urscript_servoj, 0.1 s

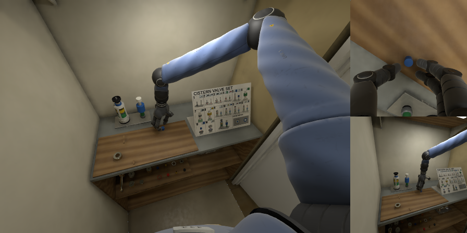R joints 104 22 -123 104 -57 5 40, 745 -47 874, 3 6 -100, -64 77 3, 33, tips 0 -28 177, 15 27 178, -15 27 178. Torso joints 722. Camera 138 -20 1541, 70 -14 -70, -19 -98 0
servoj([1.8192, 0.3863, -2.1463, 1.8076, -0.9871, 0.0928, 0.7012])
rq_move(199)
set_thumb([0.000, -0.028, 0.177])
set_index([0.015, 0.027, 0.178])
set_middle([-0.015, 0.027, 0.178])
set_torso([0.722])

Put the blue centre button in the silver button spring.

servoj([1.8010, 0.3796, -2.1528, 1.8007, -0.9829, 0.0708, 0.6988])
